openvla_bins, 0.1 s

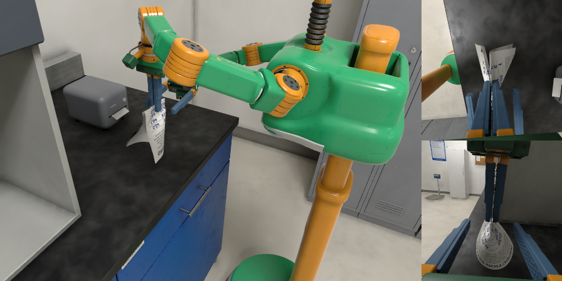R -135 -96 919, -44 58 -69, -90 -27 34, 75. L -146 -91 892, -5 82 57, -90 -29 34, 2. Camera 610, 4 -82 -57

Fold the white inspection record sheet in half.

126 137 131 128 128 128 239 128 128 128 128 128 128 0
